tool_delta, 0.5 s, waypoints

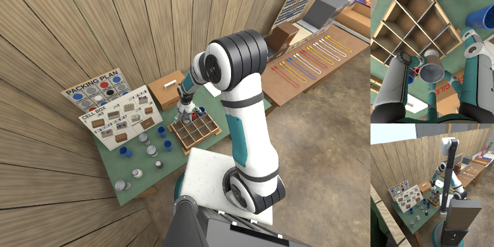R 4 799 444, 0 100 0, -44 0 90, 49, tips 0 -32 146, 89 -29 145, 18 26 147, -20 27 146, -95 -31 143. Base. Camera 965, 0 90 43, 100 0 0

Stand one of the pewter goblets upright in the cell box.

R500499511500500500485t500512495i500500500m491491495r509491495l500500500
